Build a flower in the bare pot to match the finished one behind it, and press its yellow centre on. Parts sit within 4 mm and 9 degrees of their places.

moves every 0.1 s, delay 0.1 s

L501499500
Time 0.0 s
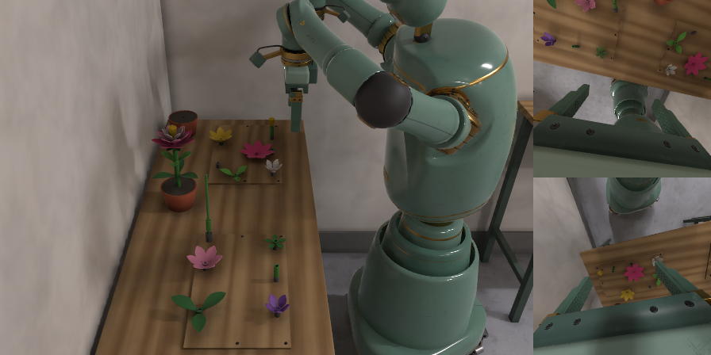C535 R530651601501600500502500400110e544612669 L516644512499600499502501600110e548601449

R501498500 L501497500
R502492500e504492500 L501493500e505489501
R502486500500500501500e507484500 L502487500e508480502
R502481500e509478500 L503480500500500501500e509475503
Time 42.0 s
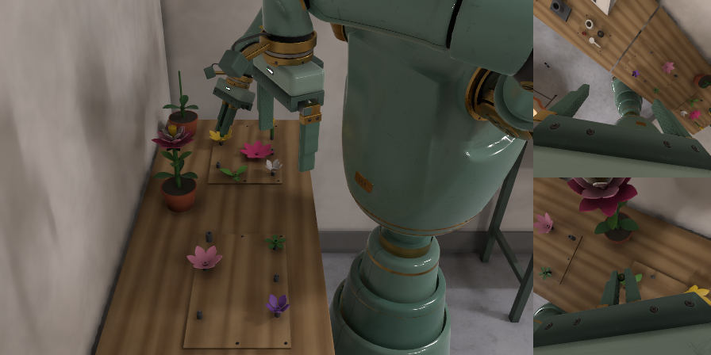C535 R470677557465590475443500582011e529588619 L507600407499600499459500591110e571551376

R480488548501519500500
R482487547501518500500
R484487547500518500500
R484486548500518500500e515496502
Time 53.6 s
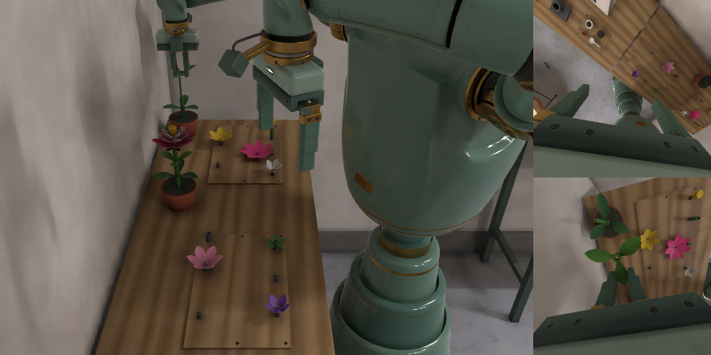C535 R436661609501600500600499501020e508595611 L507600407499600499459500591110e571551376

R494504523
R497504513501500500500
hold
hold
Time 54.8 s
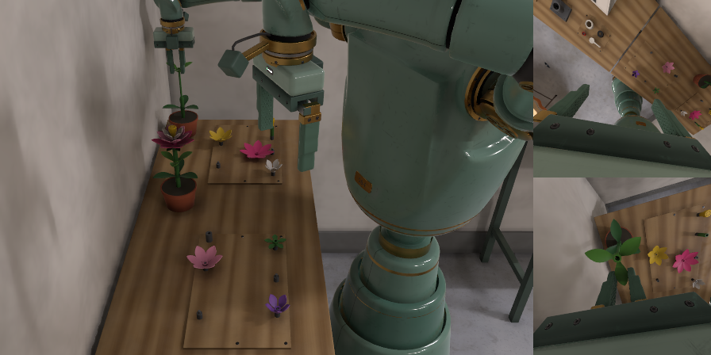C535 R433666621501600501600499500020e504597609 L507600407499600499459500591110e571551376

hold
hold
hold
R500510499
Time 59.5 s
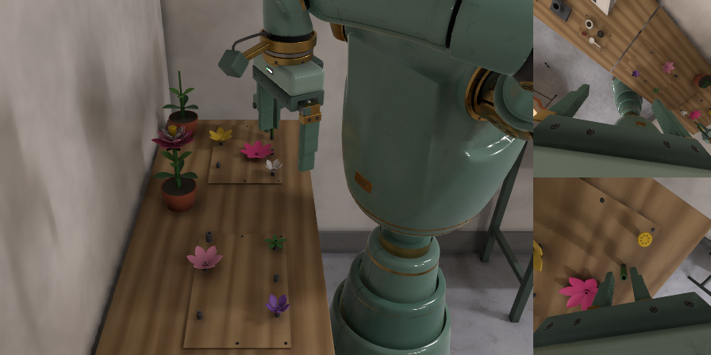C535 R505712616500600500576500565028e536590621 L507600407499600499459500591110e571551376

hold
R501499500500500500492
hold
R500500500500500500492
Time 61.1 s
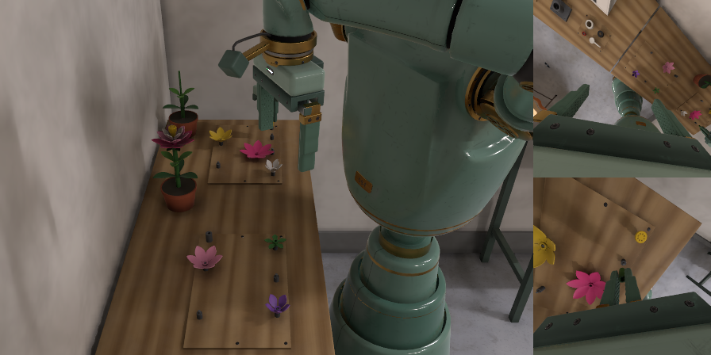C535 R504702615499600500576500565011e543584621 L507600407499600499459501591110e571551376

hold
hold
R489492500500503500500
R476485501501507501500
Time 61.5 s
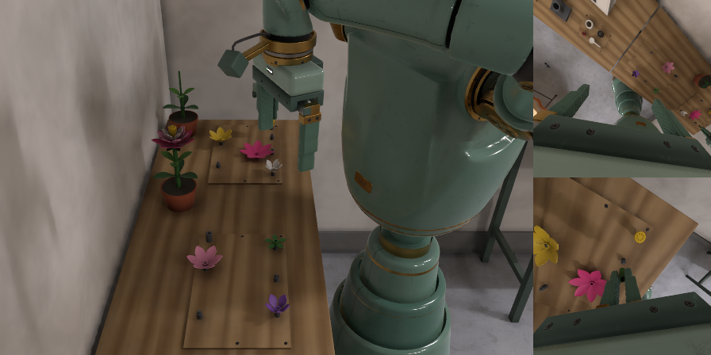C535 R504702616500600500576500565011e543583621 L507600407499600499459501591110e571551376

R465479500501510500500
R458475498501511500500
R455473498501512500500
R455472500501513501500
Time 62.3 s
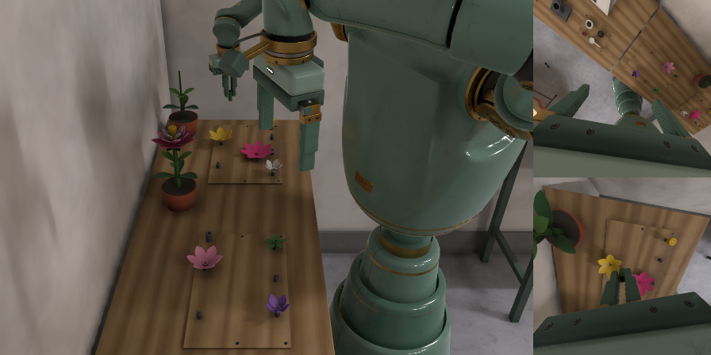C535 R468679618500600504594499535011e530586620 L507600407499600499459501591110e571551376

R456472498501513501500
R455472498501513501500
R455473501502513501500
R458476504502514501500
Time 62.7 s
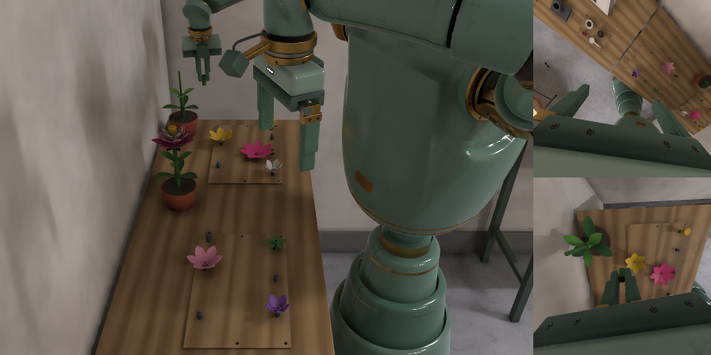C535 R448667618500600505599500515011e517590616 L507600407499600499459501591110e571551376

R467481506502511500500
R476486508502507500500
R484493513
R491498516
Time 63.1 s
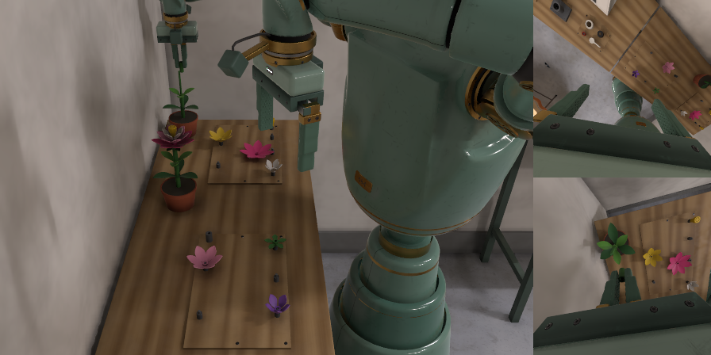C535 R435660621501600507600499501011e506595610 L507600407499600499459501591110e571551376

R496499511
hold
hold
hold
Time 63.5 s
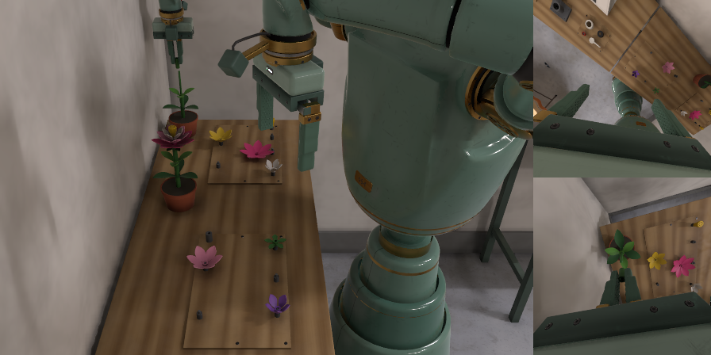C535 R433659625500600507600499501011e505596609 L507600407499600499459501591110e571551376

R500504506
R500507511499500500500
R501508509
R502507504
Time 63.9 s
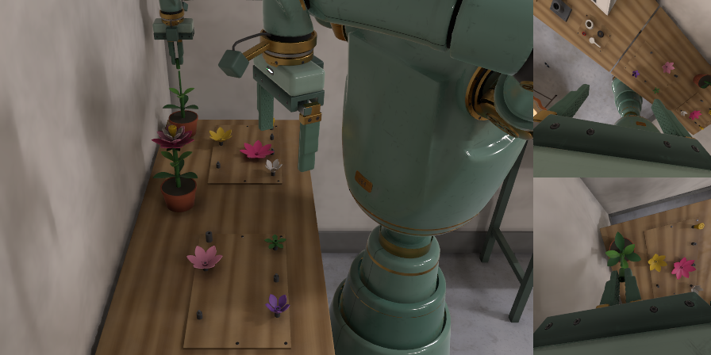C535 R433661628501600506600499501011e504597609 L507600407499600499459501591110e571551376

R502507501
R501507500
R500505499
hold
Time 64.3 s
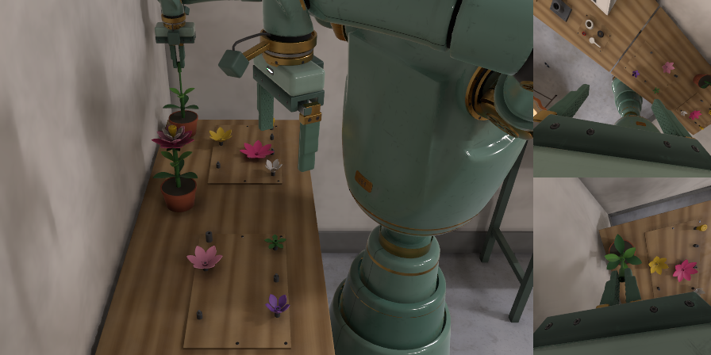C535 R434665628501600507600499501011e504597609 L507600407499600499459500591110e571551376

hold
hold
R500509500
R500520500
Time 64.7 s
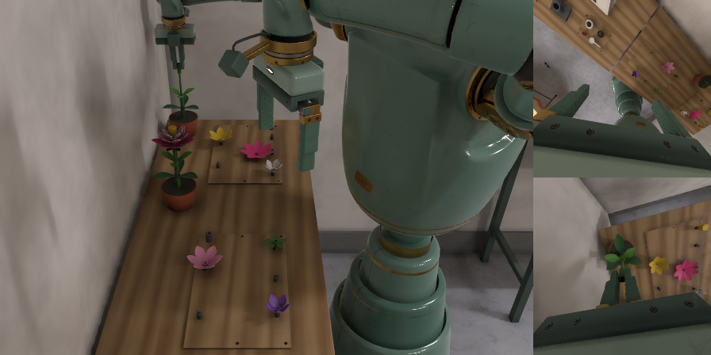C535 R433667628501600506600499501011e504598608 L507600407499600499459500591110e571551376

R500526500
R501527501
R501523500
R501518499
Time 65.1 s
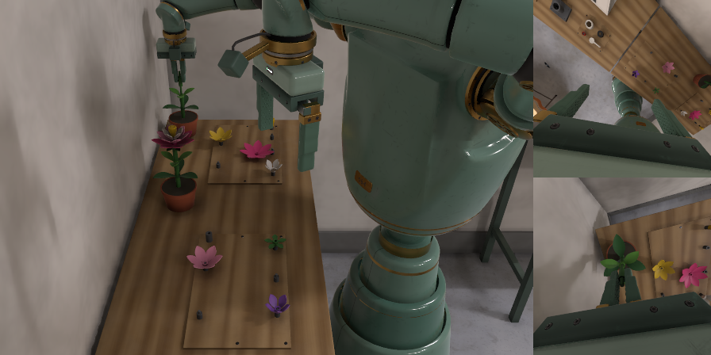C535 R434678628501600506600499501011e501601606 L507600407499600499459500591110e571551376

R501514499
R500510500500500500515
R500505500
hold
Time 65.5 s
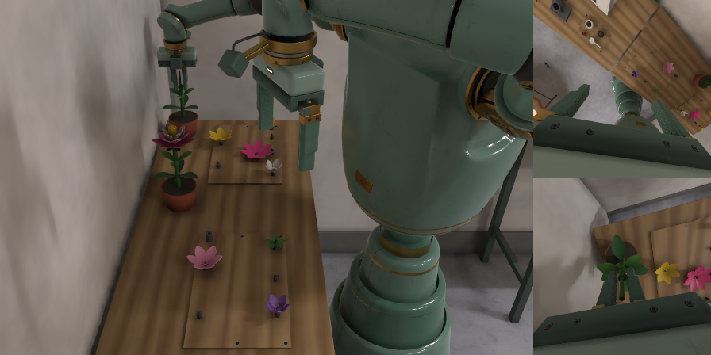C535 R433683628501600506600499501026e500604605 L507600407499600499459500591110e571551376

hold
hold
hold
R501487497
R502477491500500500504
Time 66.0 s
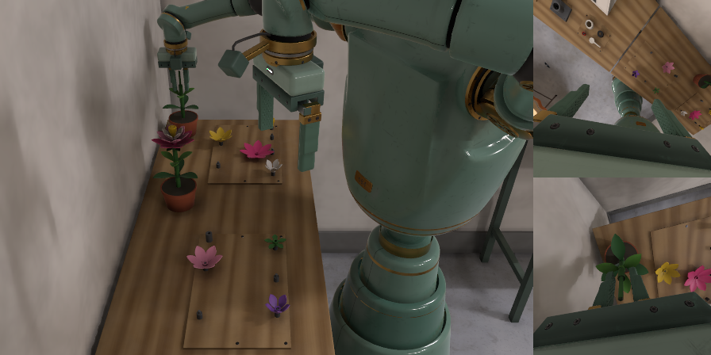C535 R434681627501600506600499501026e501602606 L507600407499600499459501591110e571551376

R506479476500498500500
R510488461500495500500
R516497455500490500500
R523503453499486499503
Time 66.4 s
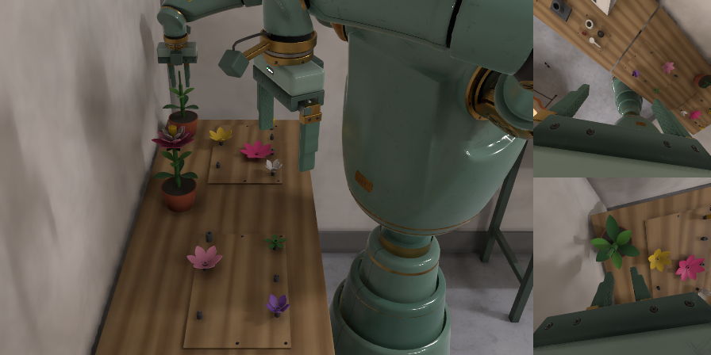C535 R437675613500600507600500509030e508596611 L507600407499600499459501591110e571551376

R527505451498484499500
R528505450499483499503
R528505451499483499500
R528506453498483499503
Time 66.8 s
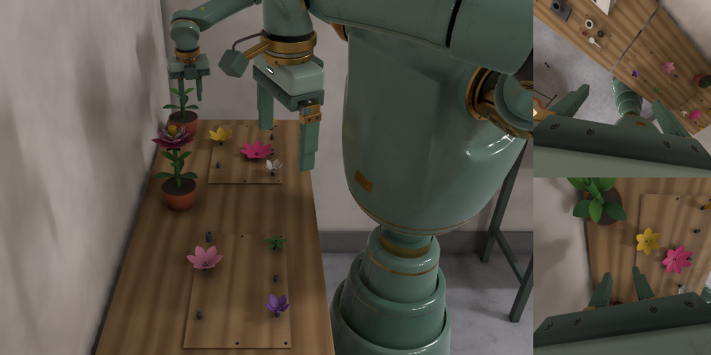C535 R449677591499600506594499533036e512593614 L507600407499600499459501591110e571551376

R529507453498483499500
R529508452499484499503
R528507452499484499500
R528506454499483499503
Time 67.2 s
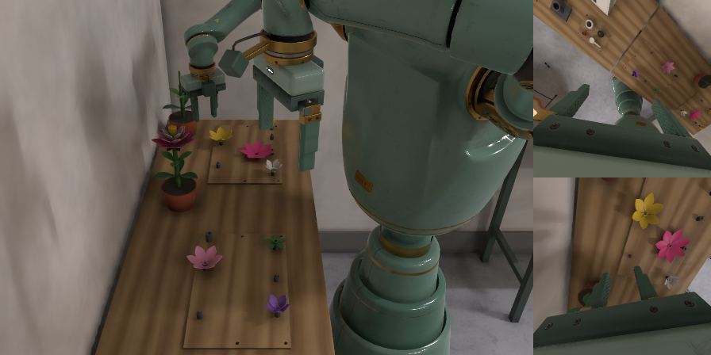C535 R461680570498600505583499556042e511594613 L507600407499600499459501591110e571551376

R528507455499483499500
R527509454499484499503
R526510455499484499500
R526511455499483499503e479521482
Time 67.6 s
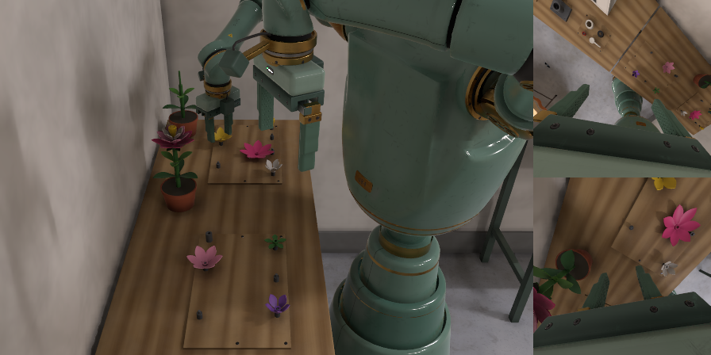C535 R472684549498600503566499575048e505601609 L507600407499600499459501591110e571551376

R527514455499483499500e477523478
R527515454499484500500e476526473
R527515454499484500500e476527469
R526513455499483499505
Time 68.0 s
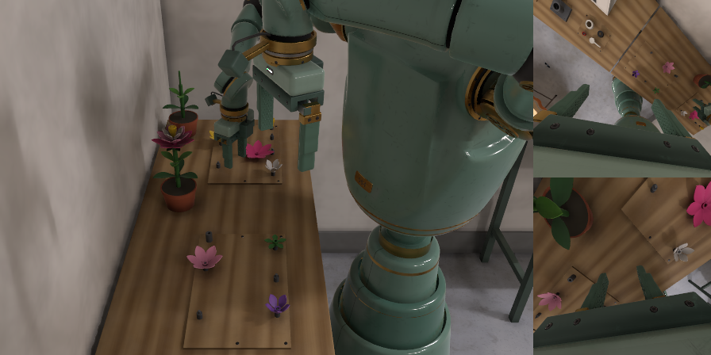C535 R483691529498600502545499589051e494612597 L507600407499600499459501591110e571551376

R527513455499483499500
R527514454499484500503
R528514454500484500500
R529514455500484499503
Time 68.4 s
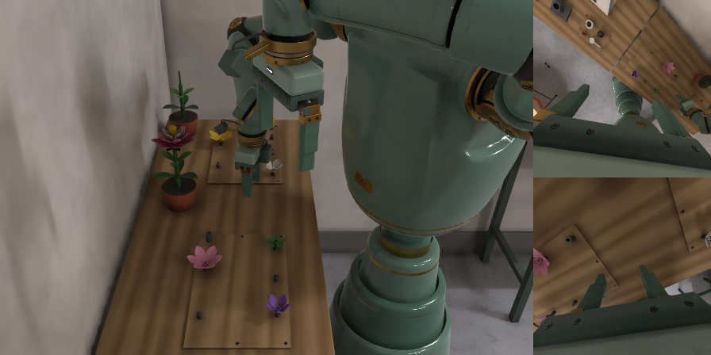C535 R495697508498600501522499598059e485625579 L507600407499600499459501591110e571551376

R529514456499484499500
R527513458498484500500e492514450
R523510465499487500500e490503454
R516506474499491500500e493500465
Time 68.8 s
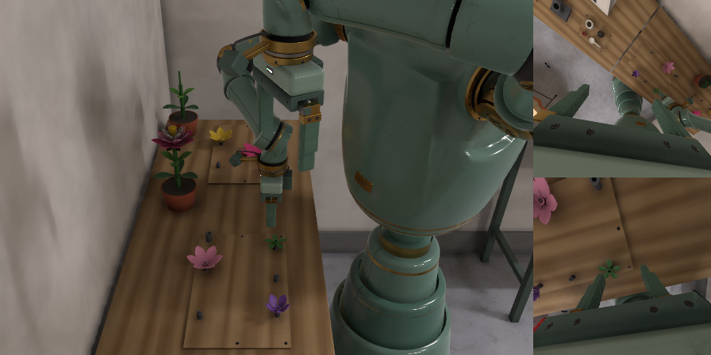C535 R506703490499600500499500600062e480631557 L507600407499600499459501591110e571551376

R509503487499495500500e498500483
R503501496499498500505
hold
R500500501500500499500
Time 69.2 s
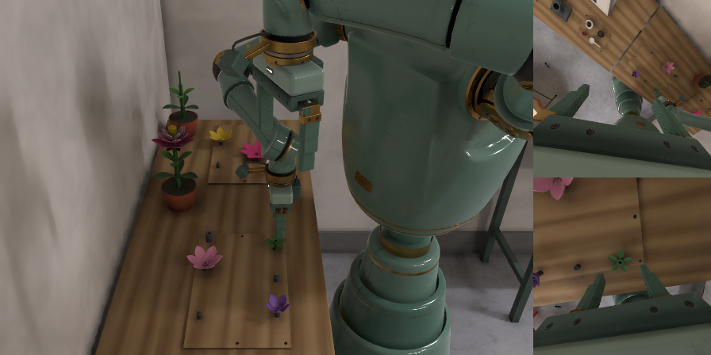C535 R508704486498600499494501600062e479631552 L507600407499600499459501591110e571551376

hold
R500499500500500500505
R501499500500500500505
R501499500500500500497
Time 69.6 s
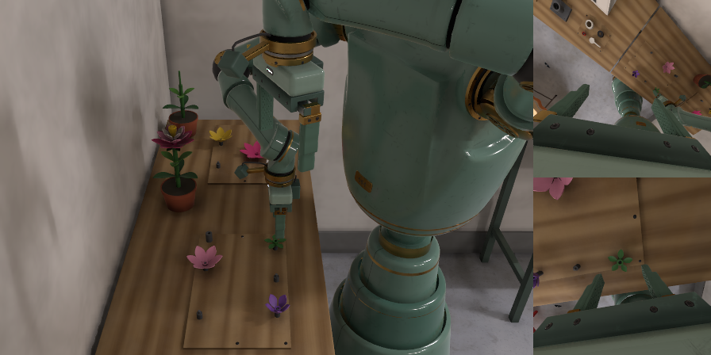C535 R508704486499600499494501600067e479631553 L507600407499600499459500591110e571551376

hold
hold
R497510501
R495520501
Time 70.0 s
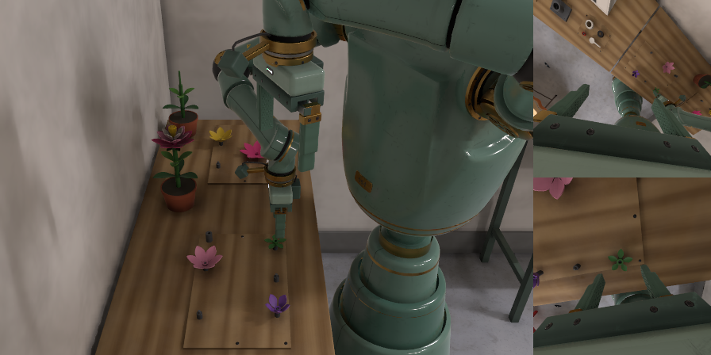C535 R508705487499600499494500600064e480632553 L507600407499600499459500591110e571551376

R496523501
R498520501
R499516501500500501500
R500513500
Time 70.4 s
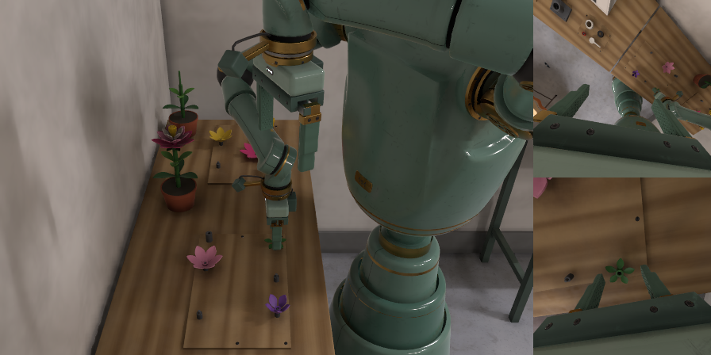C535 R507714487499600500494500600064e482636553 L507600407499600499459500591110e571551376

R500507500
hold
hold
R501499500500500500492
hold
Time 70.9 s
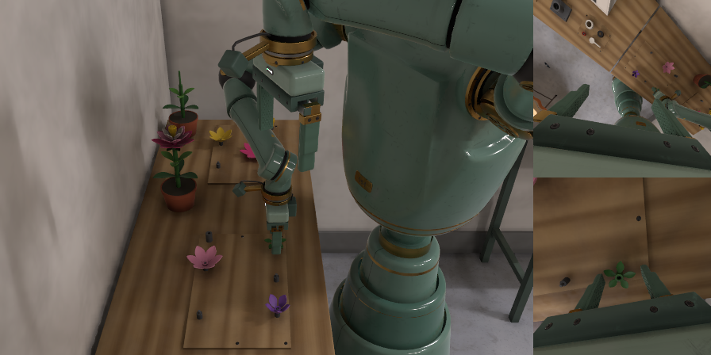C535 R507716487499600500494500600064e483637553 L507600407499600499459500591110e571551376

R500500500500500500492
hold
R500500501500501500492
hold
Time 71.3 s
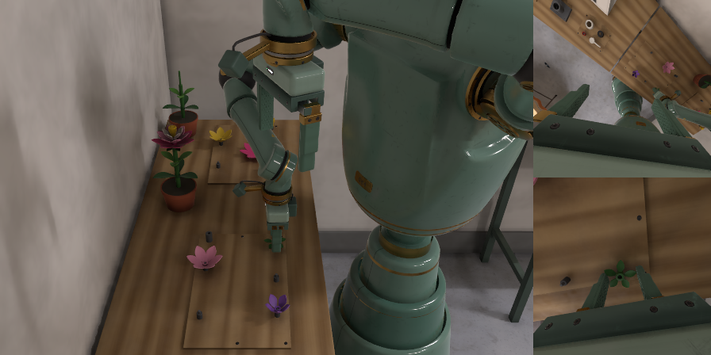C535 R507716487499600500494500600048e483637553 L507600407499600499459500591110e571551376

R500499501500500500500
R500491500
R500482500
R500477500
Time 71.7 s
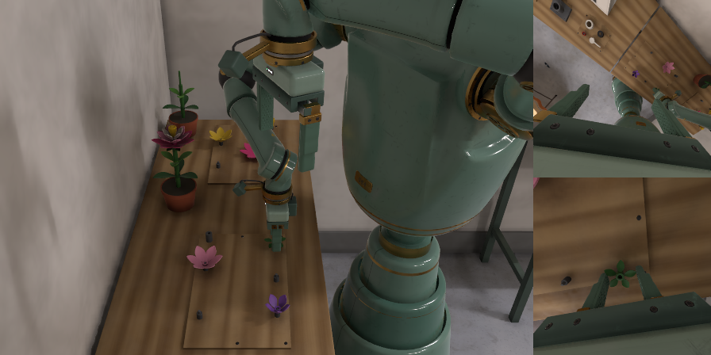C535 R507713487499600499495500600048e482635553 L507600407499600499459500591110e571551376

R500477500
R500485500
R501494500
hold
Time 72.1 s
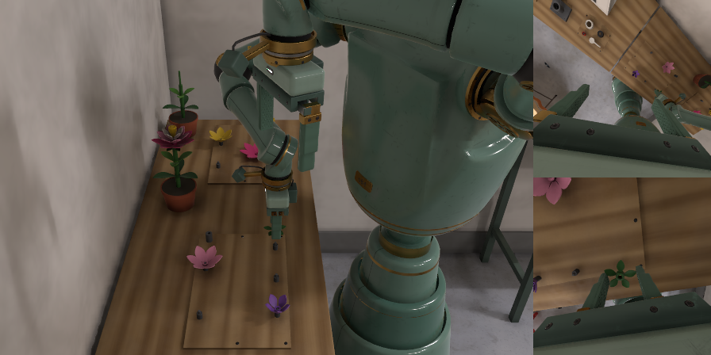C535 R507706487499600500495500600048e480632553 L507600407499600499459500591110e571551376

R500500500
hold
hold
R493494511500504500500
R486488523500509500500
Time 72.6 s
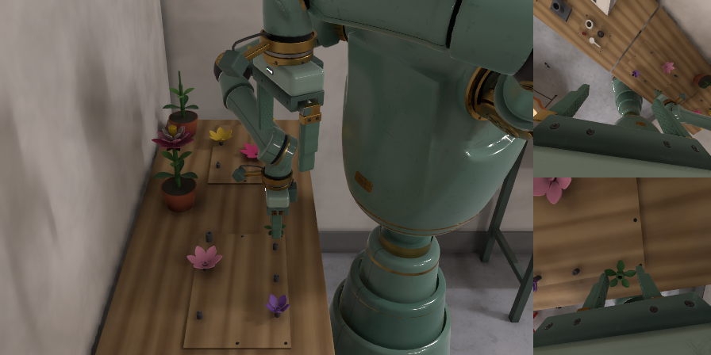C535 R506706487499600500495500600048e480631556 L507600407499600499459500591110e571551376

R480484534500513500500
R476483541501515500500
R475480545501516500500
R475479546501517500500
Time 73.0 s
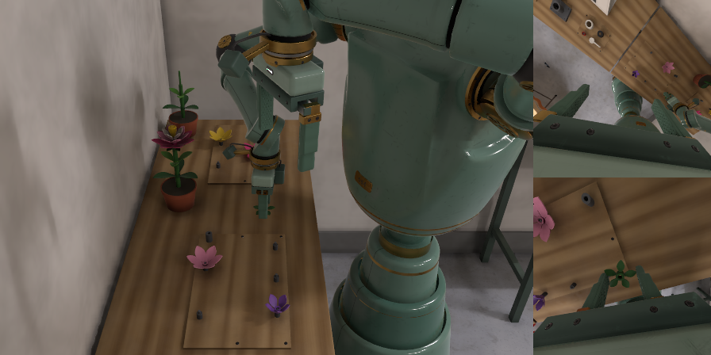C535 R497698503499600500516500599048e482623576 L507600407499600499459500591110e571551376

R475479546501517500500
R475479545501517500500
R474480543501516500500
R473480543501516500500
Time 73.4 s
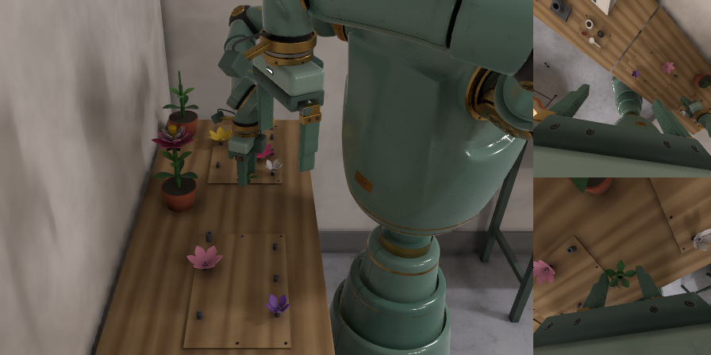C535 R486689523499600501540500591048e492611596 L507600407499600499459500591110e571551376

R473480543501517500500
R474481544501517500500
R475483544501516500500
R475484544501516500500
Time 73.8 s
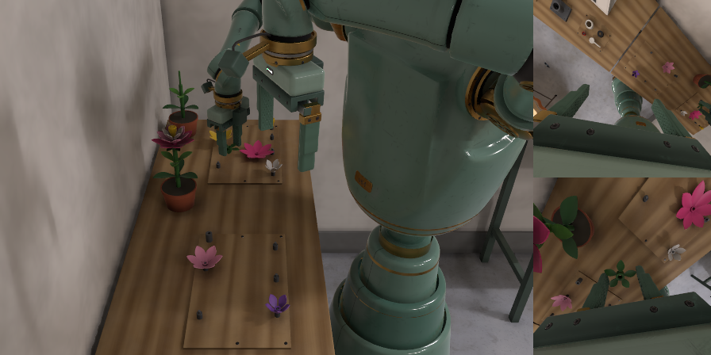C535 R475681543499600502562499579048e503600608 L507600407499600499459500591110e571551376

R473483543501517500500
R473483542501517500500
R473485542500516500500
R472488544500516501500
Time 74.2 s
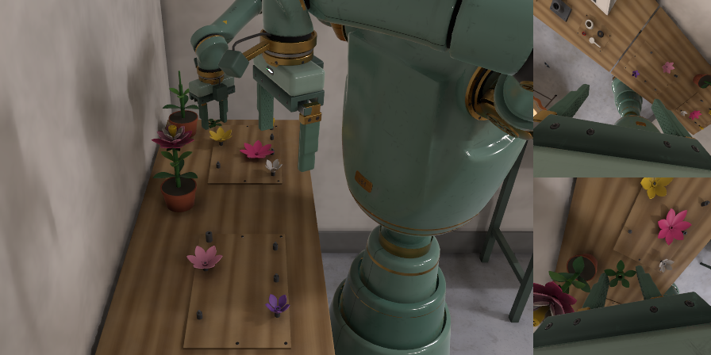C535 R463673562500600502580498560048e511594613 L507600407499600499459500591110e571551376

R471488546501517501500
R472487546501517500500
R473488547501516500500
R474490547501516500500
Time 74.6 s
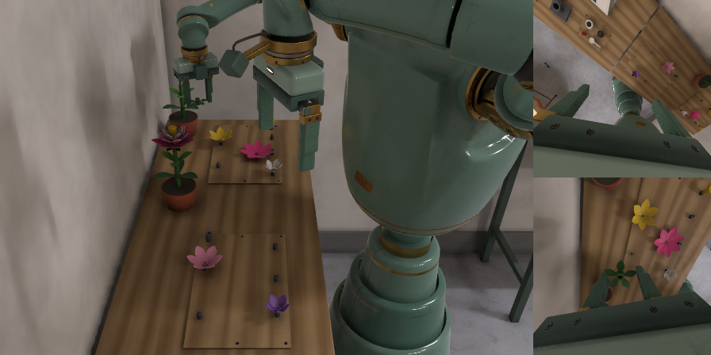C535 R451668582501600502592498538048e513592614 L507600407499600499459500591110e571551376

R474491547501517501500
R474492547502517501500
R477492542502517500500
R482494535501516500500
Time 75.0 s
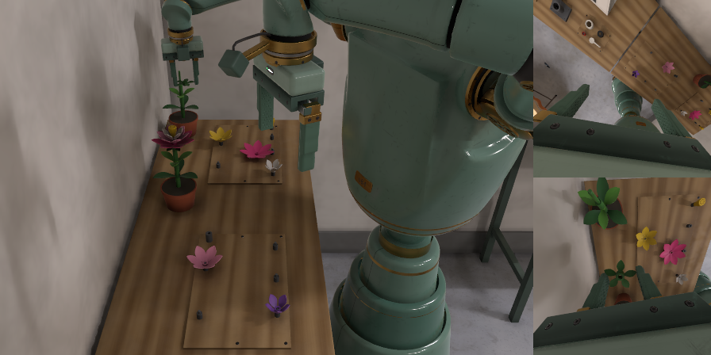C535 R440664604502600503599498513048e510594612 L507600407499600499459500591110e571551376

R487495530501510501500
R490497526
R493500524501501500500
R496502520
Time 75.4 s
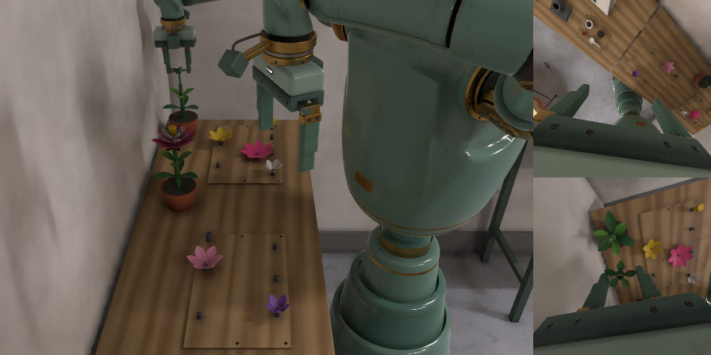C535 R435662617502600503600498501048e506596610 L507600407499600499459500591110e571551376

R498501512
R500500504
hold
hold
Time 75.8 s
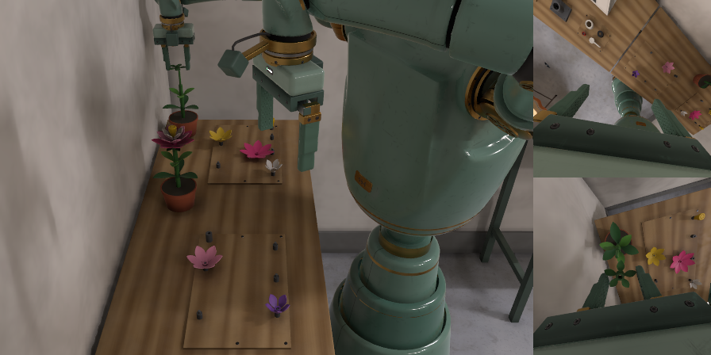C535 R434663621502600503600498500048e505596609 L507600407499600499459500591110e571551376

R500503507
R500506514
R500506515501500501500
R500505513
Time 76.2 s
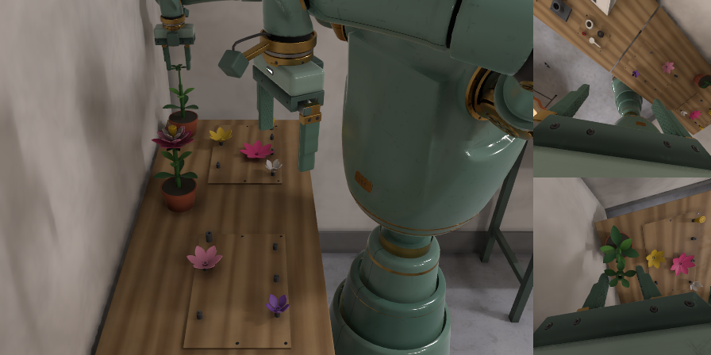C535 R434665625502600503600498500048e504597609 L507600407499600499459501591110e571551376

R500505508
R499507502
R499507500
R500506500
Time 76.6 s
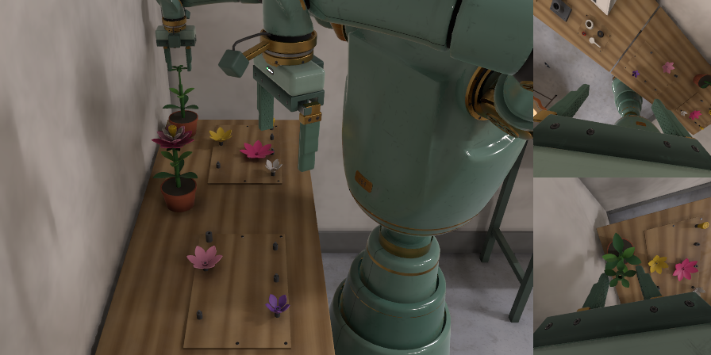C535 R434668628501600504600499501048e503598608 L507600407499600499459500591110e571551376

R501504500
hold
hold
hold
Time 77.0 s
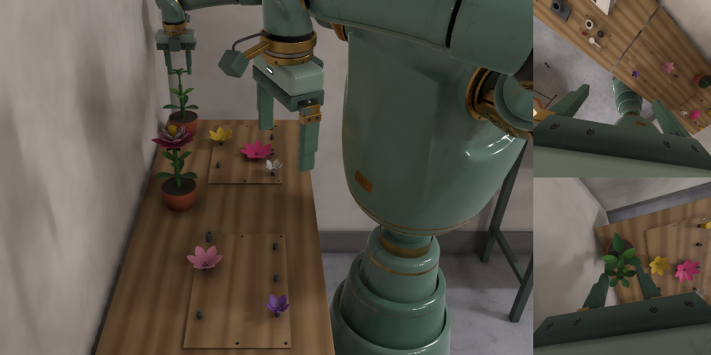C535 R434669628501600504600499501048e503599608 L507600407499600499459500591110e571551376

R500508500
R500516500
R500517500
R499514499
